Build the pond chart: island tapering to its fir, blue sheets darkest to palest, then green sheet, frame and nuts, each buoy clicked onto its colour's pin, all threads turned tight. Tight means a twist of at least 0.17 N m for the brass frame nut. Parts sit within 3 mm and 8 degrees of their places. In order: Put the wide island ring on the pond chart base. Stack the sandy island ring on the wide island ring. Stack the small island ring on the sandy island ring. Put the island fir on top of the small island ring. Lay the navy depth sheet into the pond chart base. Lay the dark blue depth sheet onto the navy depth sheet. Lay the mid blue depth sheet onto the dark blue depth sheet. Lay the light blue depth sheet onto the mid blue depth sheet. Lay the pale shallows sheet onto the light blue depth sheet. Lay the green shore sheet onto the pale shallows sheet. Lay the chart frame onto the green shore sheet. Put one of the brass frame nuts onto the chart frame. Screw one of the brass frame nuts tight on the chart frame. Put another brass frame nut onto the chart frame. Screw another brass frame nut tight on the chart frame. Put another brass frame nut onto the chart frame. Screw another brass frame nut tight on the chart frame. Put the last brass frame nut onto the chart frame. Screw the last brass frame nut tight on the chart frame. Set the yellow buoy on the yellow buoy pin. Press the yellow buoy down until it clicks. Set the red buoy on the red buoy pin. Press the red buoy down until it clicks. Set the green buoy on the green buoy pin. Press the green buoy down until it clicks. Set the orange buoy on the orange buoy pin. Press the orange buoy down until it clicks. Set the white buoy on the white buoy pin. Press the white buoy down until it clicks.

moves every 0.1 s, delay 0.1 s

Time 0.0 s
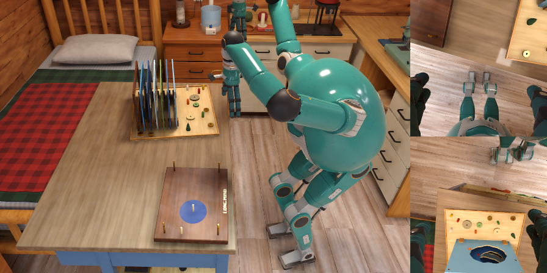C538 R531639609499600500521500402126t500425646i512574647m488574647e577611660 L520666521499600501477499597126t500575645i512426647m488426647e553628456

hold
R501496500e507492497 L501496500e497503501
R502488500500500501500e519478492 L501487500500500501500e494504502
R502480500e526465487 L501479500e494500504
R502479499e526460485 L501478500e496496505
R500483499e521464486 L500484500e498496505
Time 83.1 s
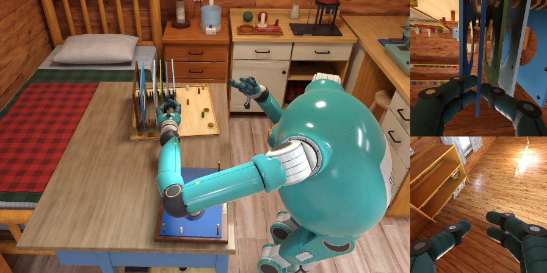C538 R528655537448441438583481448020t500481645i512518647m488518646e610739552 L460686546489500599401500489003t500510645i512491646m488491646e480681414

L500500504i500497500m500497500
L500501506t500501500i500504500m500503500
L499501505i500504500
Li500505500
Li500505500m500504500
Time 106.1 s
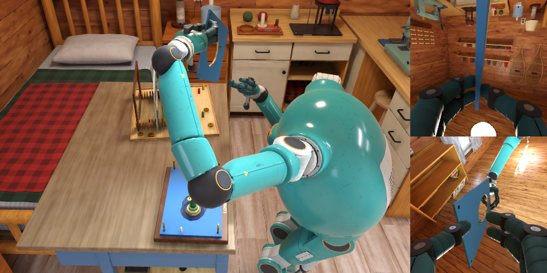C538 R528655537449440439584481449020t500481645i512518646m488518647e606740546 L499583487538500593407500538000t500508644i512493645m488492646e501626378

hold
R499499500
R492493502
R484486505e477496512 L500499500t500479489i500516493m500520489
R478480506501501501500
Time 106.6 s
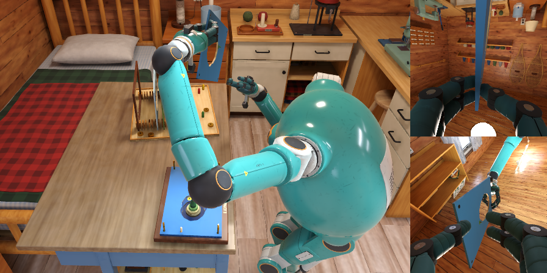C538 R525653537449440439584481449020t500481645i512518646m488518647e605740547 L499583487538500593407500538000t500508644i512493645m488492646e501626378

R475477506501501502500
R477479502
R482483497
R487487492
R491489490
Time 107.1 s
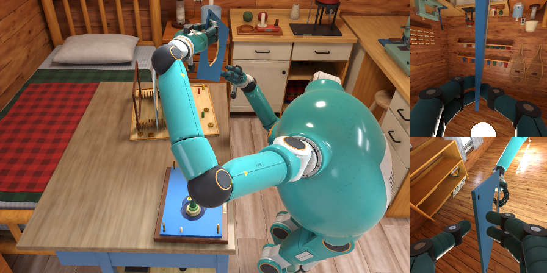C538 R514642538450440438584483448020t500481645i512518646m488518647e589735556 L499582487538500593407500538000t500508644i512492646m488492646e501626378

R495493493
hold
hold
Rt500504500i500497500m500496500
Ri500496500m500495500
Rt500504500m500495500
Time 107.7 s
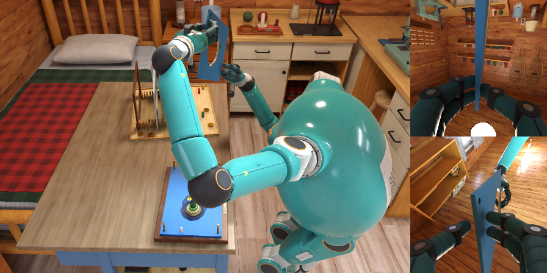C538 R512640536450439438584483448018t500482645i512517646m488517647e585734557 L499582487538500593407500538000t500508644i512492646m488492646e501626378

Rt500504500i500496500m500495500
Rt500504500i500496500m500495500
Rt500504500i500496500m500495500
Rt500504500i500496500m500494499
Rt500499500i500496500m500499499
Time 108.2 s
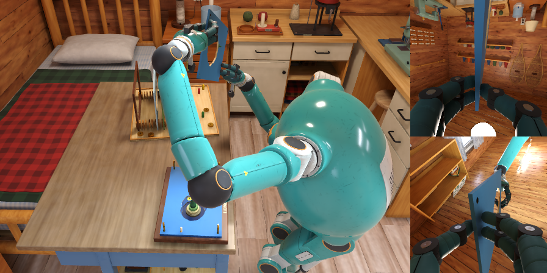C538 R512640536449440438584483448006t500488645i512511646m488510647e585734557 L499582487538500593407500538000t500508644i512492646m488492646e501626378

Rt500499500i500496500
Rt500505498i500498499m500496498
Rt500516493i500492496m500488496
Rt500524487i500485492m500482492
Rt500525486i500482491m500481491
Ri500483492
